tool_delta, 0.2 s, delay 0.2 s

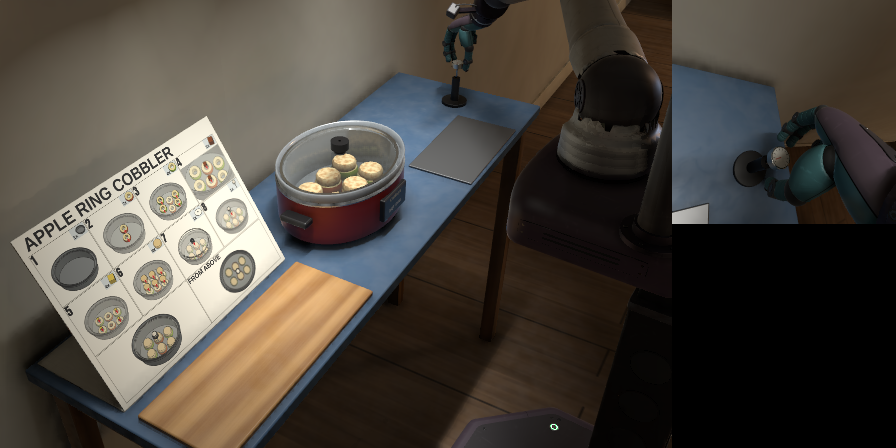R 290 776 1728, 0 100 -1, -43 1 90, 49, tips 15 15 124, 23 78 125, 6 79 126, -10 40 66, -21 39 60. Base. Camera 890, -1 59 81, 100 2 0

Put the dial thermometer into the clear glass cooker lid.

R500501502500500500493t500505500i500495500m500495500r500500500l500500500
